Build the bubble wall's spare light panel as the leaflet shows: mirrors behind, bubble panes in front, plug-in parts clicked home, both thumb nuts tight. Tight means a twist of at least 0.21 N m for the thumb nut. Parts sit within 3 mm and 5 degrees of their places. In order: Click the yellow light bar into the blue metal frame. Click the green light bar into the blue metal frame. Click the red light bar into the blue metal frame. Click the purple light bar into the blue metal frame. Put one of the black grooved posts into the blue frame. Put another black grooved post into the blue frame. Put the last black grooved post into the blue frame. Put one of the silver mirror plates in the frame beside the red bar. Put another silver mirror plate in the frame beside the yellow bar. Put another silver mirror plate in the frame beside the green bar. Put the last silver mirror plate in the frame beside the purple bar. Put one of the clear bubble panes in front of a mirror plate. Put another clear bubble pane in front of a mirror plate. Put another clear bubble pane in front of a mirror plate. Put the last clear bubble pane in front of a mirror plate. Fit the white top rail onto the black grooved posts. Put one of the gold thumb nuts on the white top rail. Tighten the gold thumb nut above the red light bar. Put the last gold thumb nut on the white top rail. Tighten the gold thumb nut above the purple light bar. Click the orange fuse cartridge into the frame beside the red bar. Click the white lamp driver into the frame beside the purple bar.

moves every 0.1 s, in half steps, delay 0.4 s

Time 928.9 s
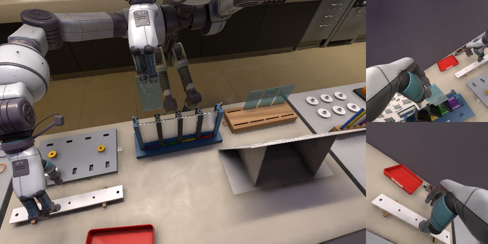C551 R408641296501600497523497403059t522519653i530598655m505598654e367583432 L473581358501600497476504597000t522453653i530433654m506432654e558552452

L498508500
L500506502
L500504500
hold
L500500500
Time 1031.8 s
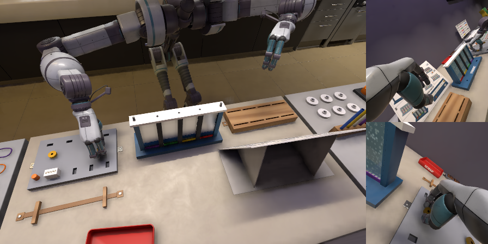C551 R421661349501600497524497403020t522540652i530579654m506582654e342626464 L587605414483589458533545583031t521468653i530417655m506416655e666592553

R506450500
R508436500
R512422502
R514412502
R518406502
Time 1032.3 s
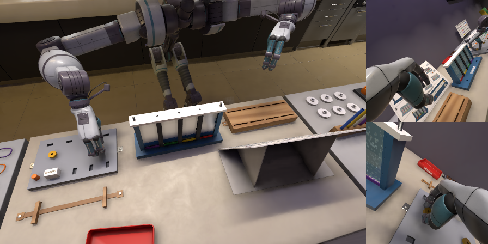C551 R421654349501600497524497403020t522540652i530579654m506582654e343624463 L587605414483589458533545583031t521468653i530417655m506416655e666592553

R522406504
R530414504
R542420505
R556430509
R570438513e524422474
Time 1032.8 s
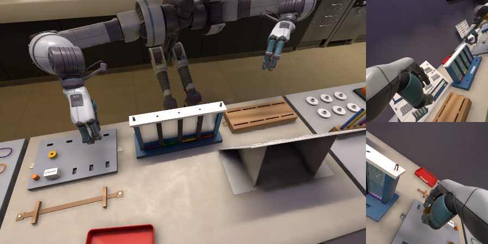C551 R425633350501600497524497403020t522540652i530579654m506582654e344614459 L587605414483589458533545583031t521468653i530417655m506416655e666592553

R578448515
R582458517500498500500
R588468519500496498500
R592480519500494498500
R596490517500492500500
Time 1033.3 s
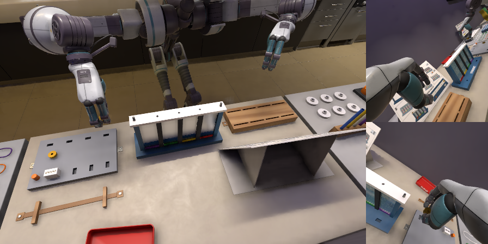C551 R442612353500600497524497403020t522540652i530579654m506582654e350590451 L587605414483589458533545583031t521468653i530417655m506416655e666592553

R598498517500490498500
R598502517500490498500
R594502517500490498500e548452471
R592500517500490498500e550456469
R590498515500490498500e552456471
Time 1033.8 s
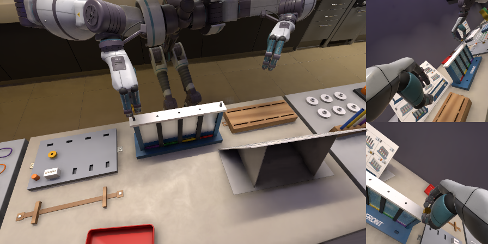C551 R464607357500600497529498404020t522540652i530579654m506582654e359573446 L587605414484589458534545583031t521468653i530417655m506416655e666592552

R590496515498490498500e558454473
R592498517498490498500e560458473
R594498519500490500500e562460473
R592498519500490498500
R592500521500490498500
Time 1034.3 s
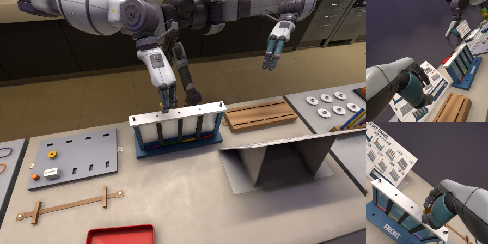C551 R490608362501600498538497407020t522540652i530579654m506582654e373558438 L587605414484589458534545583031t521468653i530417655m506416655e666592553

R592498521500490498500
R592498521500490498500
R586502521500492498500
R574510521500494500500e558484479
R560514517
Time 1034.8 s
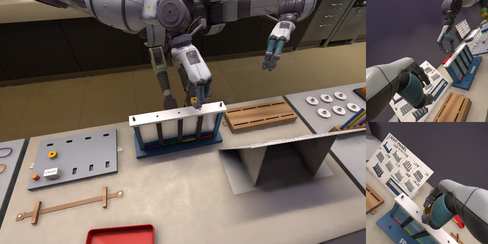C551 R518607368501600498547497412020t522540652i530579654m506582654e395545430 L587605414484589458534545583031t521468653i530417655m506416655e666592552

R540516511500498498500
R524512506
R510508502e506508492
R504506502e498516488
R500506500e494520486
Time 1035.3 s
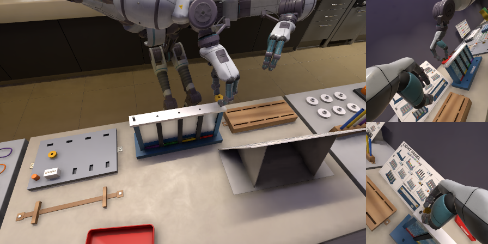C551 R537610373501600498551498414020t522540652i530579654m506582654e411540425 L587605414483589458533545583031t521468653i530417655m506416655e666592553

R500502500e494518488
Re496512494
hold
hold
hold
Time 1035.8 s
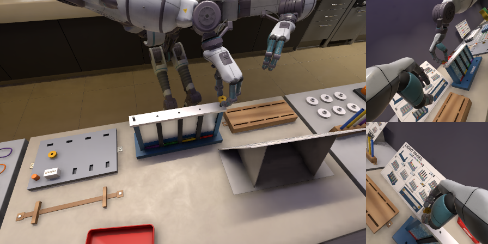C551 R538612373502600498551497414020t522540652i530579654m506582654e411543422 L587605414483589458534545583031t521468653i530417655m506416655e666592553

R500500500
Rt501512497i499494498m500494497
hold
hold
R500500500
R500502498
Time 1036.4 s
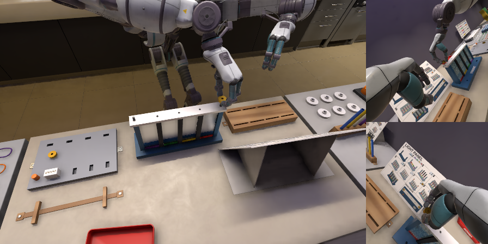C551 R538612373502600498551497414020t522540652i530579654m506582654e411544422 L587605414483589458533545583031t521468653i530417655m506416655e666592553

hold
R500504498
R500504500
R500506500
R500504500
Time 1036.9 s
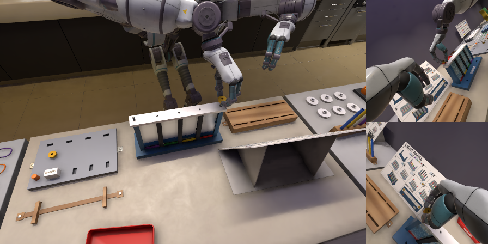C551 R538612373502600498551497414020t523540652i530579653m505581654e411544422 L587605414483589458533545583031t521468653i530417655m506416655e666592553

R500504500
R500504500
R500504500
hold
hold
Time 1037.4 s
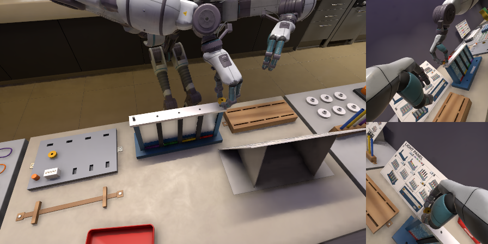C551 R538613373502600498551497414020t523540652i530579653m505581654e411544422 L587605414483589458533545583031t521468653i530417655m506416655e666592553

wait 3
R500502500
R500504500
R500506500
R500506500
R500504500
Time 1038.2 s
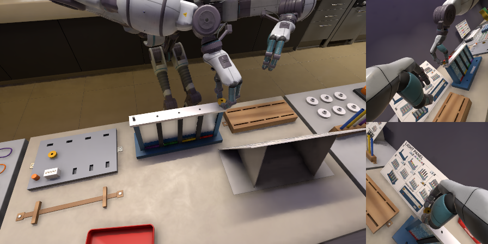C551 R538614373502600498551497414020t523540652i530579653m505581654e411544421 L587605414483589458533545583031t521468653i530417655m506416655e666592553

R498504500
hold
hold
hold
hold
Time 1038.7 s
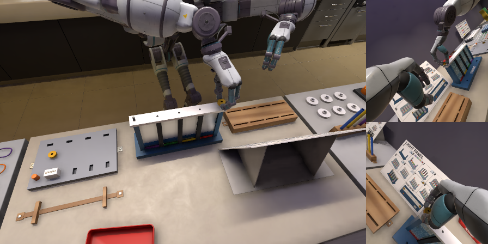C551 R538615373502600498551497414020t523540652i530579653m505581654e411545421 L587605414483589458533545583031t521468653i530417655m506416655e666592553

Rt499512497i499494499m501495499
hold
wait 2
R500500500
R502502500
R502504500
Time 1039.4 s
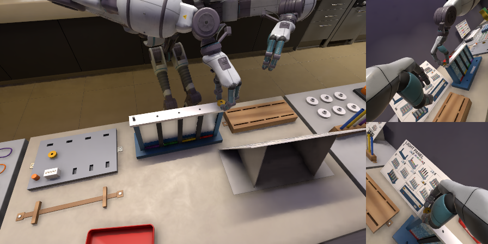C551 R538616373502600498551497414020t523540652i529580654m506582654e411545421 L587605414483589458533545583031t521468653i530417655m506416655e666592553

R500506500
R500506500
R502506500
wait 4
R500506500500500500500
hold
hold
R502506498500508500500
R502504498500518500500e516494498
R502504498500530500500e520504488
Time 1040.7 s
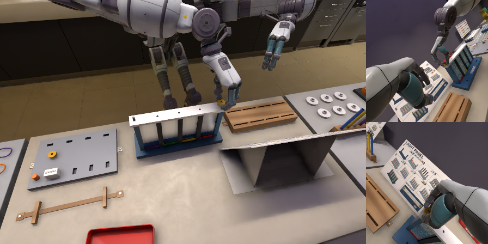C551 R538616373502600497551497414020t522540652i529579654m506582654e411545421 L587605414483589458534545583031t521468653i530417655m506416655e666592553

R502504498500540500500e530506484
R502504498500548500500e542508479
R502504498500554502500e550514473
R502504496500558502500e558516471
R502504498500558502500e558522469
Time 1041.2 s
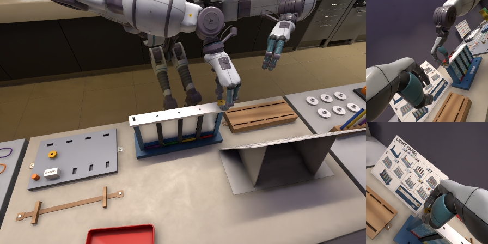C551 R538616373502600497533496406020t521540652i529579654m506582654e415545419 L587605414483589458533545583031t521468653i530417655m506416655e666592553

R502504498500552502500e556514477
R500506498500542502500e546518481
R500504500500532502500e532532476
R498504500502522502500e520540472
R498504500502512502500e512530480
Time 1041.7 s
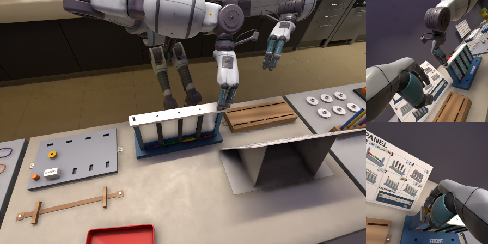C551 R539616372500600497483497402020t521540652i529579654m506582654e429549413 L587605414483589458533545583031t521468653i530417655m506416655e666592553

R498504502500506500500e506516490
Re504508496
hold
hold
hold
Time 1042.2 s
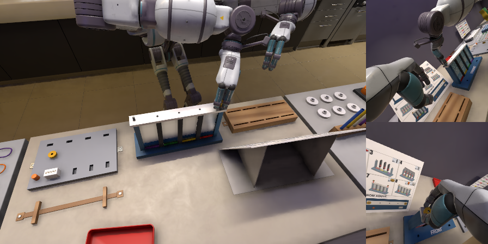C551 R539616372499600497466497406020t522540652i530579654m506582654e434555408 L587605414483589458533545583031t521468653i530417655m506416655e666592553

R498502502
Rt501509497i500495498m500495498
R498500502t500503499i500498499m500498499
Rt500499500i500501500m500501500
hold
Rt500499500i500501500m500501500
Rm500501500
Rt499497500i499502500m500503500
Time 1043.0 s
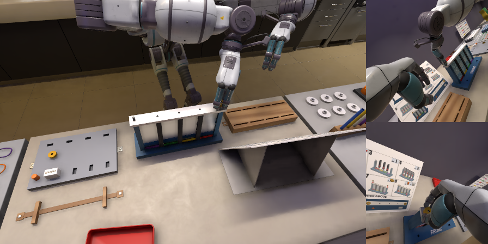C551 R539616372499600497465497406021t522540652i530580654m506583654e434556408 L587605414483589458533545583031t521468653i530417655m506416655e666592553

Rt499491500i499506500m500506500
Rt499491501i500507500m500504500
Ri500504500m500501500
hold
R500502498500490500500i500499500m500499500
R498502498500476500500t500499500
R496502500500460500500
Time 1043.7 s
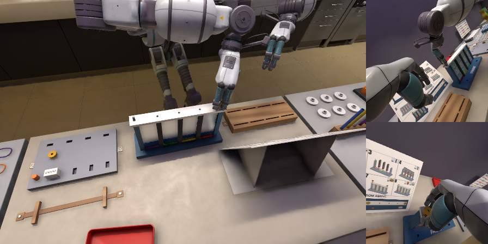C551 R539616372499600497465497406038t521530653i529588654m506589655e434556408 L587605414483589458534545583031t521468653i530417655m506416655e666592553

R496500502500446500500e440526501
R498500502500432500500e424538503
R498502500500422498500e414544505
R496500500502416498500e414550507
R496498502502414498500e422552507
